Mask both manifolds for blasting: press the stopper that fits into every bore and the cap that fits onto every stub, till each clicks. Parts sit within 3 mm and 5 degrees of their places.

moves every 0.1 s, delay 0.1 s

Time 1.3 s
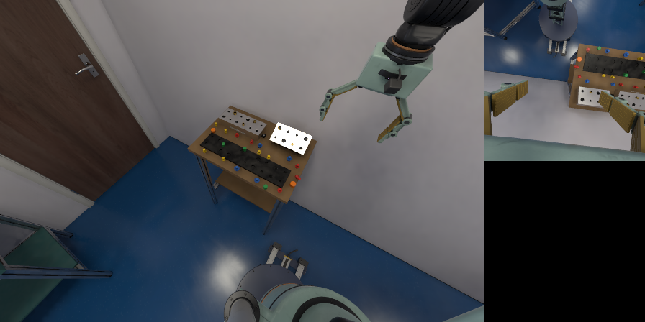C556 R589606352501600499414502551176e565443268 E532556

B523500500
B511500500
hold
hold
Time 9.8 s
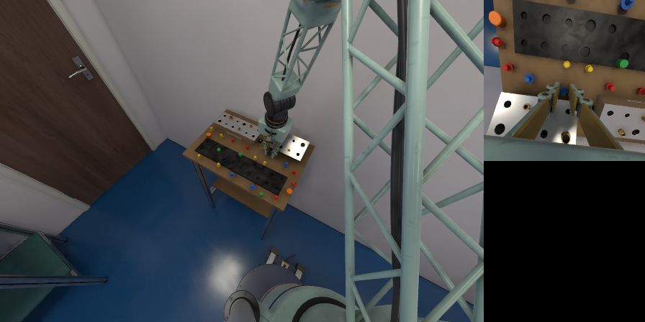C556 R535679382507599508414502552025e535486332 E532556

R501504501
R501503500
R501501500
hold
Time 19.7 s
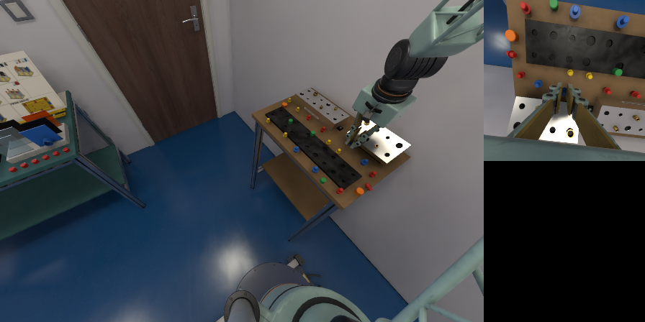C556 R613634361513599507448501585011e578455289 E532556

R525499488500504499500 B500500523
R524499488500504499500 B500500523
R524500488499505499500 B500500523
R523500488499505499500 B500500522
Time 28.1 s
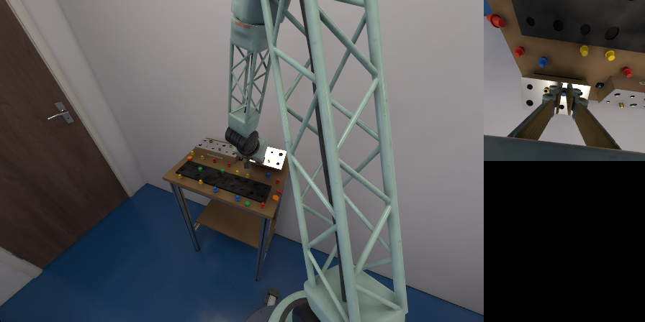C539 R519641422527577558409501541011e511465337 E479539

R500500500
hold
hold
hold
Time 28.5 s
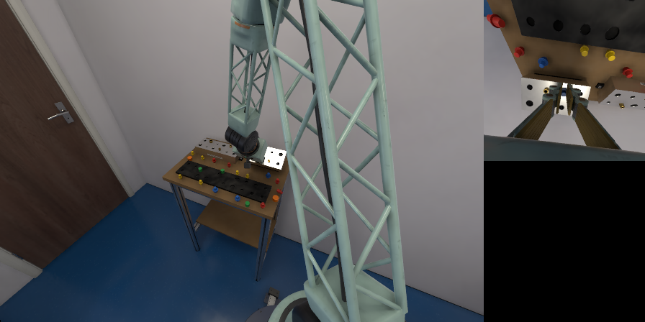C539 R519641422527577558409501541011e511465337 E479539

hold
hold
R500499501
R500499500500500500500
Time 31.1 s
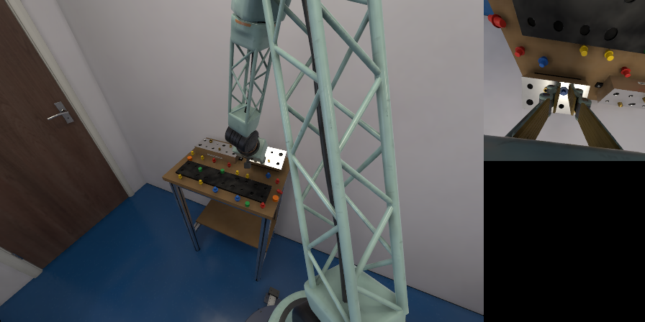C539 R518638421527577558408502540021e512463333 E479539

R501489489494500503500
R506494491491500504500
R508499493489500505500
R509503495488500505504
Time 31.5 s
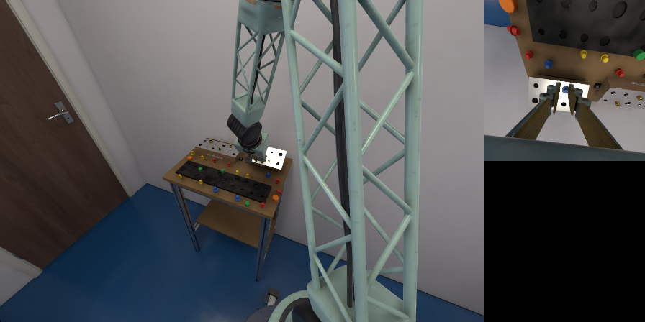C539 R520635416523584549408502540021e518458326 E479539

R507502496490500504500
R505502496493500504500
R505502497493500503500
R505501497493500503497
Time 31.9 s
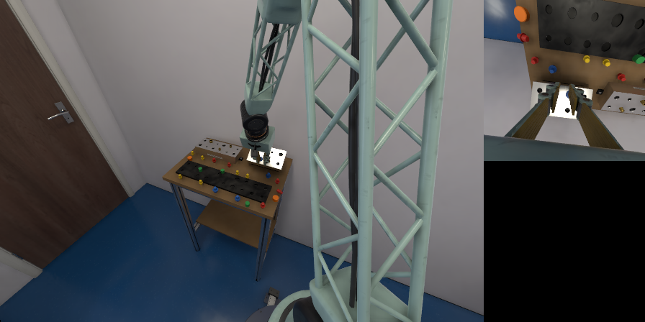C539 R523635415518591538408502540025e523457326 E479539

R506502497493500503500
R506502496494500503500
R505502497494500503500
R505501497493500503500
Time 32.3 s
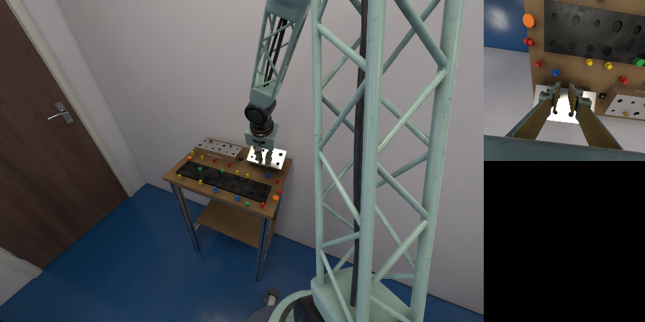C539 R525636414514594530408501540022e527457326 E479539

R505501497493500503500
R506502495491500504500
R507502495490500504500
R508503495489500505504
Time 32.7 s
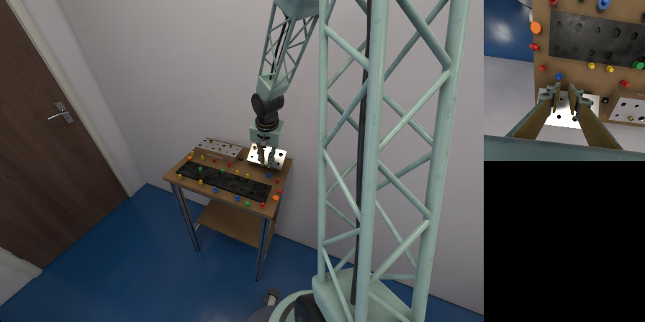C539 R528636412509598517408502540022e531458329 E479539

R509503493487500506500
R509506493487500506500
R505512496491499504500
R503516498496499502500
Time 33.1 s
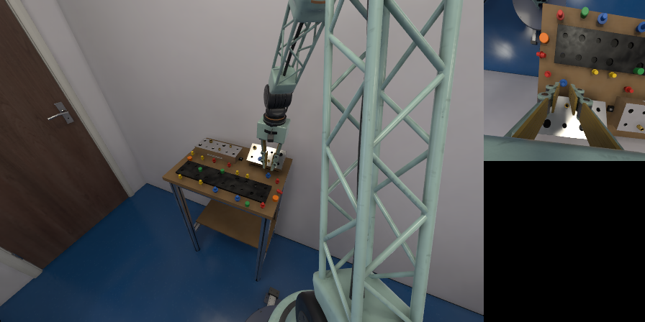C539 R531639409502600501408501539026e536462336 E479539

R501515499
R501511500
R500505500500500500503
hold
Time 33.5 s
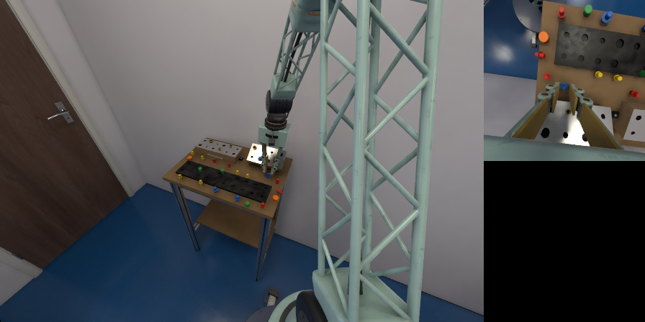C539 R532644409501600500408501539026e536464341 E479539

R500500500
R500500500500501500495
hold
hold
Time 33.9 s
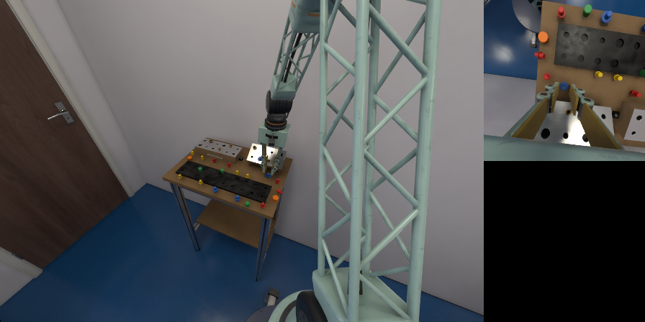C539 R532644409501600500408501539023e536464341 E479539

hold
R501504500500499499500
R501508500
R500510500
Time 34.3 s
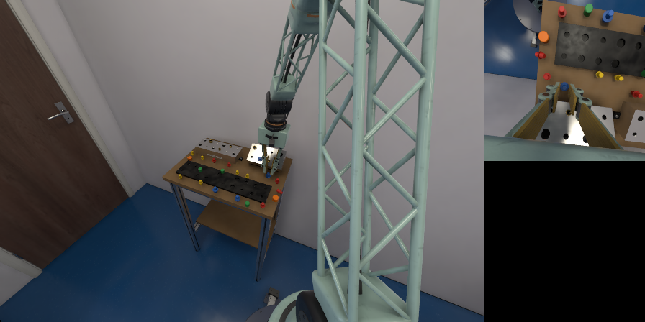C539 R532646409502600499408502539023e536465342 E479539

R500509500
R500507500
R500505500
R500503500
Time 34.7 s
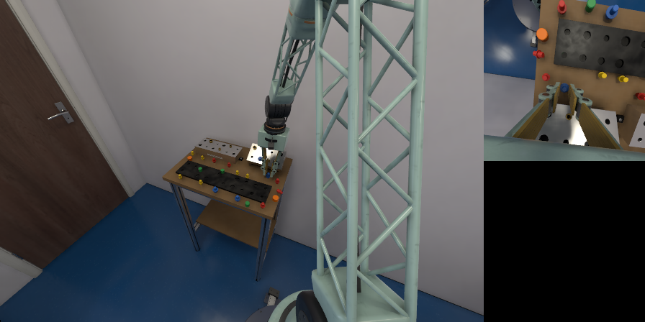C539 R532649410502600499408502539023e536467345 E479539

R500503500
hold
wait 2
R500500500500500500487
hold
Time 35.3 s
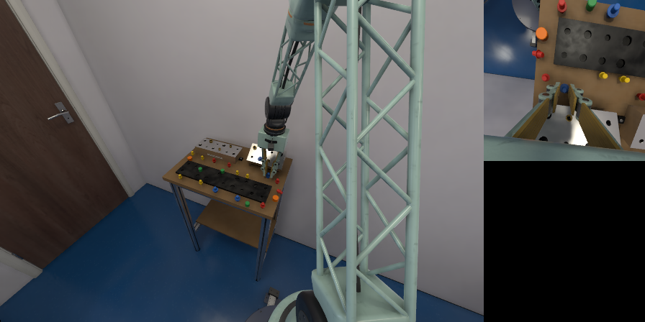C539 R532650409502600500408502539023e536467345 E479539

hold
hold
hold
hold
R500500500500500500494
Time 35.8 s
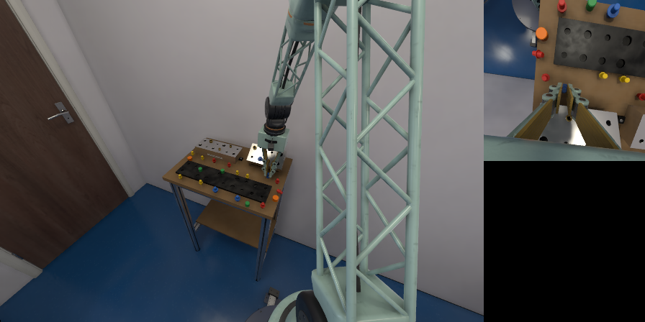C539 R532650409502600500408502539012e536467345 E479539

R500500500500500500494
R500500500500500500494
hold
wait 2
R500492500
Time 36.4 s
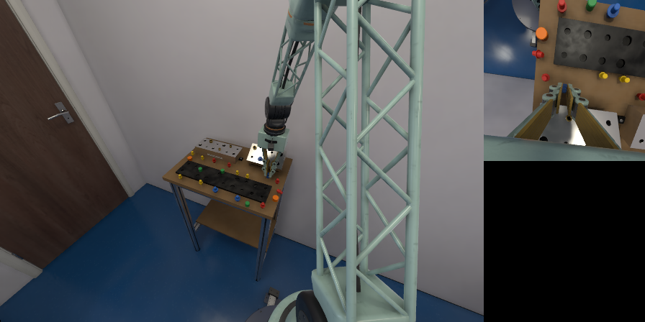C539 R532650410502600500408502539011e536467345 E479539

R500484499501500499500
R500474498
R501469499502500499500
R504471503506500497500
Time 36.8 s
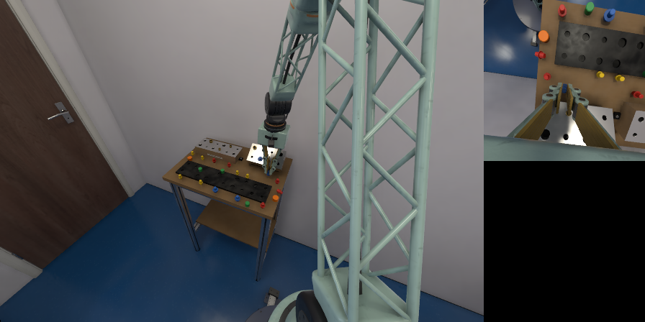C539 R532641409503600501408502539011e536461336 E479539

R508479507510500495500
R512485511513501494500
R513486513514501493500
R511489511513500494500
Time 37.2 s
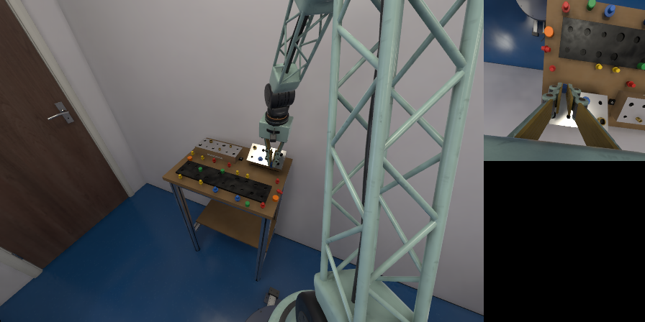C539 R536632413509598517408501540011e536456325 E479539

R509492508511500494500
R509492507509500495500
R507493507508500496500
R507494506507500496500
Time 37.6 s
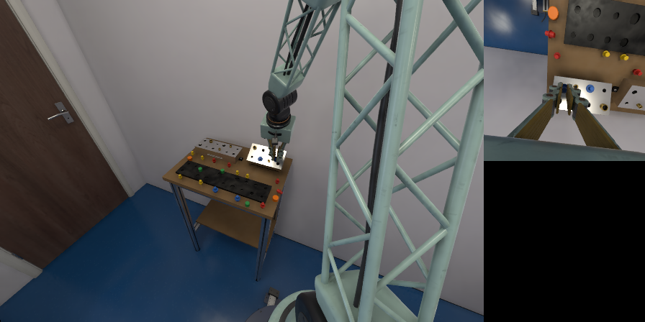C539 R540628416515594532408502540011e535454321 E479539

R506494505507500497500
R507493505507501497500
R506494505506501497500
R505496506506500496500
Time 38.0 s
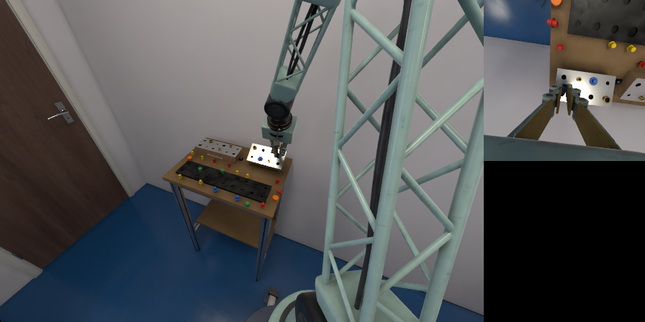C539 R543626418519589541408501540011e535453319 E479539

R505498506506500496500
R504500506506500497500
R504502506506500498500
R504505507505500498500
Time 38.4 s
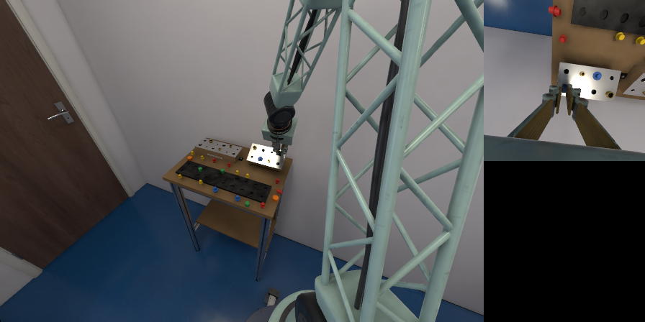C539 R545626421523585548408502540011e534454320 E479539

R502507505503500499500
R501504502502500499500
hold
R500500500
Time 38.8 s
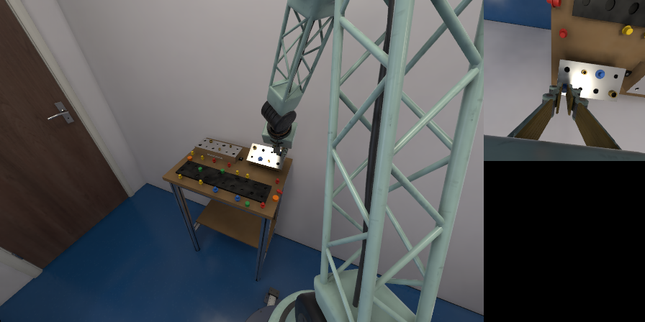C539 R546628422524582552408502540011e534455323 E479539

hold
hold
R500501501
R500502502
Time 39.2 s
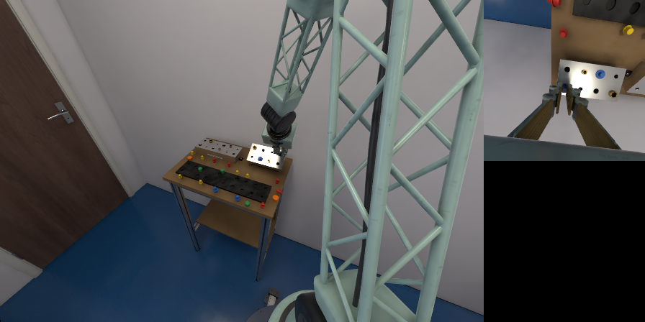C539 R546628423524582552408502540011e533455324 E479539

R501503502
R501502501
R501502501
R500502501
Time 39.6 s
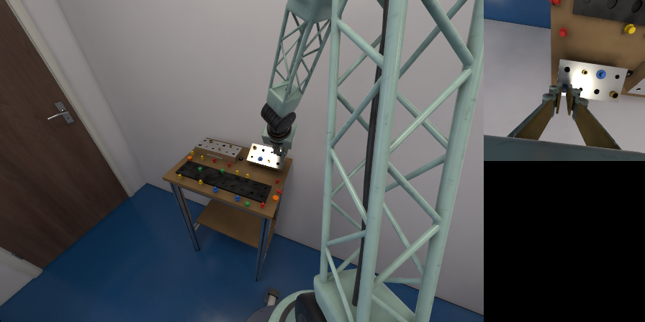C539 R546629423524582552408502540011e534456325 E479539

R500502502
R501502502
R501503502
R501502501
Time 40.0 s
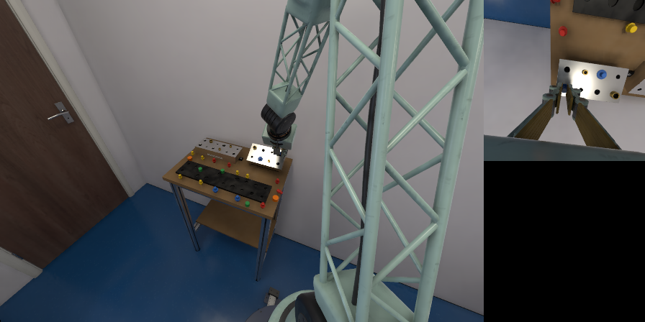C539 R546630424524582552408502540011e534457326 E479539

R500502501
R500502501
R501503501
R501503501
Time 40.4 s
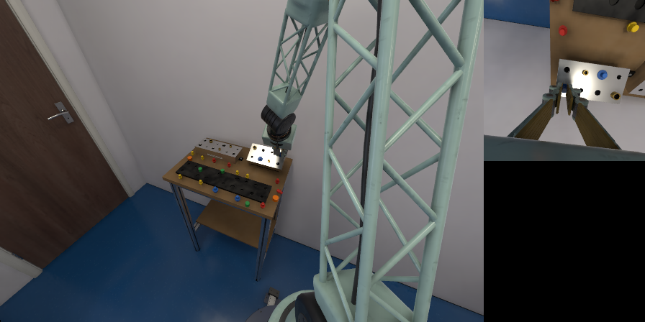C539 R547631425524582552408502540011e534457328 E479539

R501503501
R501503501
hold
R500501500
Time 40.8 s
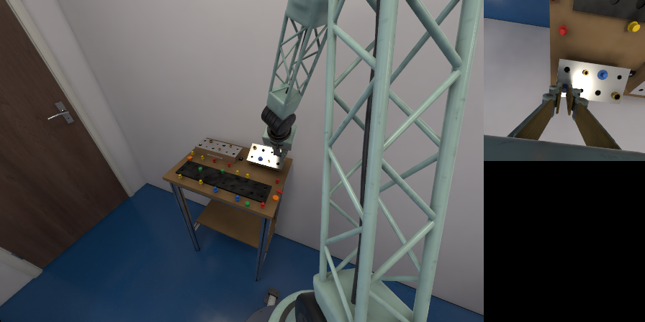C539 R547631425524582552408502540011e534457328 E479539

hold
hold
hold
hold
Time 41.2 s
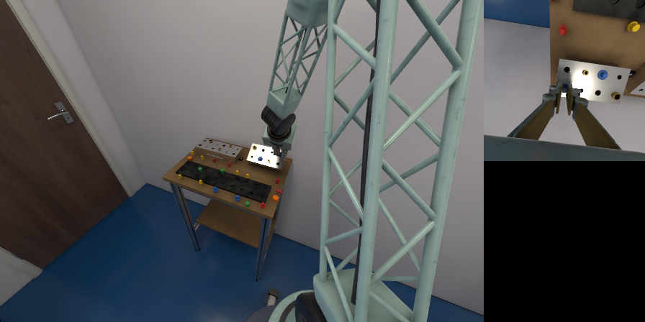C539 R547631425524582552408502540011e534457328 E479539

hold
R501500499
R501499499
hold
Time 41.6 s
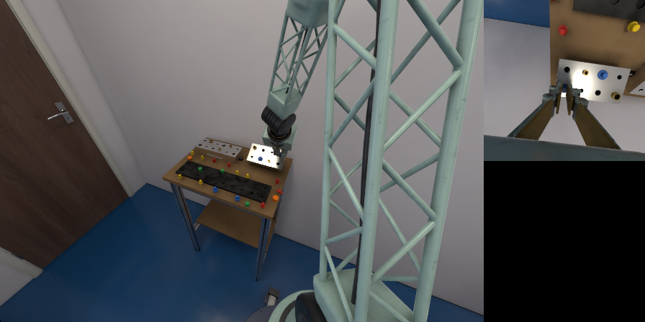C539 R547631425524582552408502540011e534457328 E479539

R500499499
hold
hold
hold
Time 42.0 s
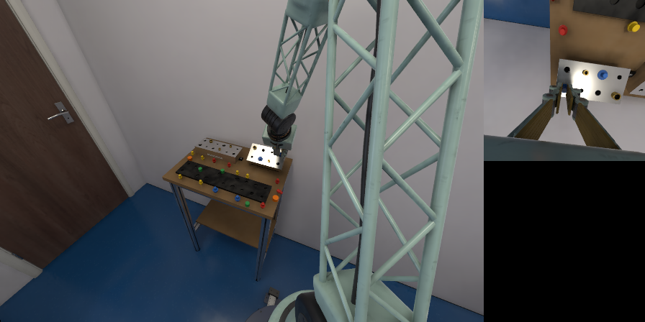C539 R547631425524582552408502540011e534457328 E479539

R501499499500500500514
R501499499499501500510
hold
hold
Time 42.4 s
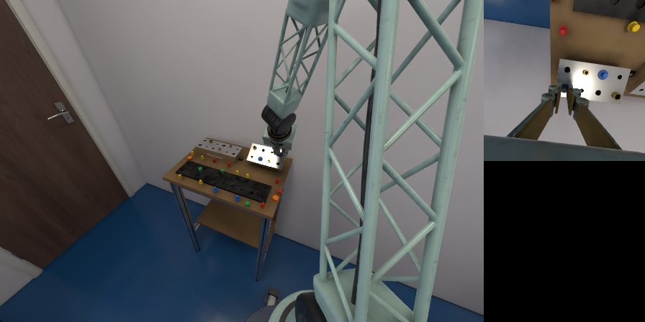C539 R547631425524582551409502540021e534457327 E479539

hold
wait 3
R497494496
R495489492499500501500
R496490488496500502500
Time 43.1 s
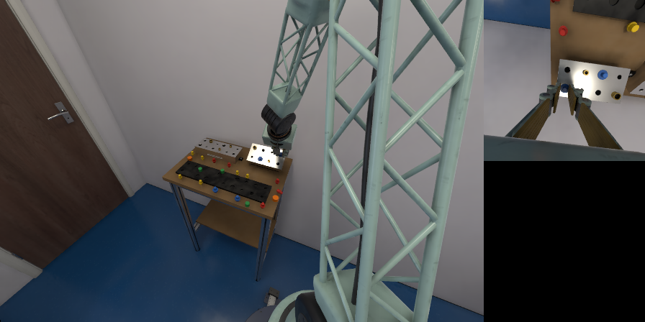C539 R546629423524582551409502540021e534455324 E479539

R498497488494500502500
R498501488493500503500
R498504489493500503500
R498506491493500503500
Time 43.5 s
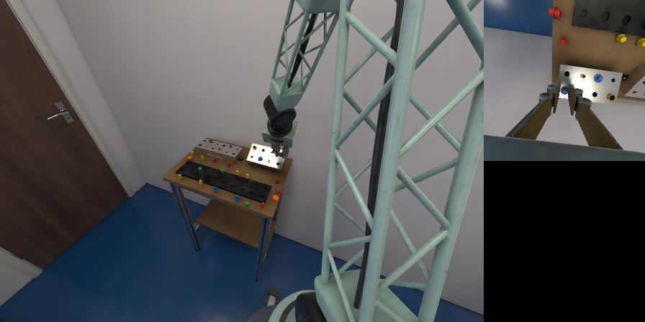C539 R545628418521587544409502540021e535454320 E479539

R498507492493500503500
R499507491494500503504
R499507490494500503500
R499507490493500503500
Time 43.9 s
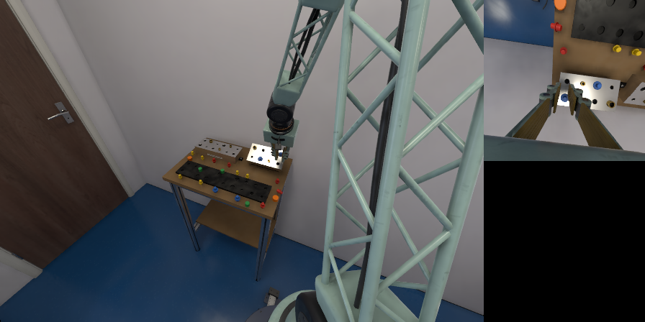C539 R544630414518592536408502540021e536454321 E479539

R499507490493500503500
R498507491493500503500
R498508489491500504500
R499510486490500504500
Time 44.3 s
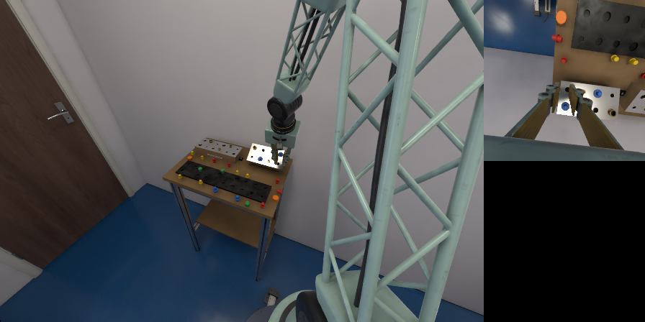C539 R544633410514595526408502540025e538455323 E479539

R499511485489500505500
R497512482488500506503
R496513481487500506500
R497513484488500505500
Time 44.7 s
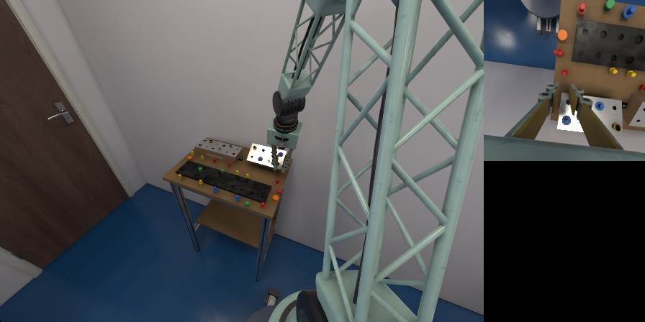C539 R543638403507599510408502540028e540457328 E479539

R498512489491500504495
R500512494494500503500
R500510497
R501506500499500501506
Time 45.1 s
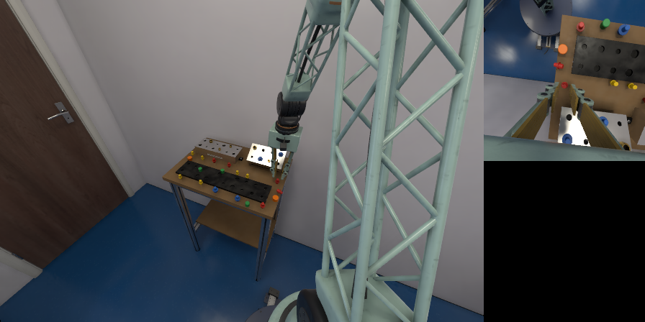C539 R542643399502600499408503540024e542461335 E479539

hold
hold
hold
hold
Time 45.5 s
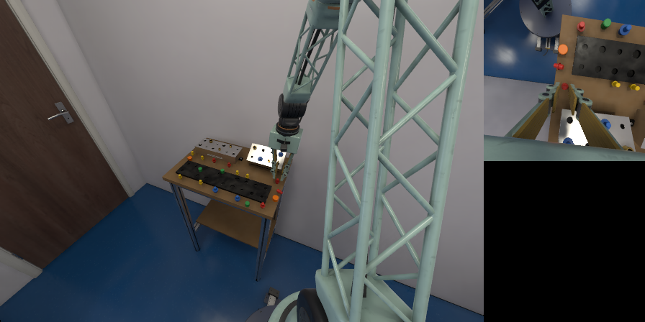C539 R542644399502600498408502540024e542461335 E479539

hold
R499504500
R498508500
R498511501
R500510500
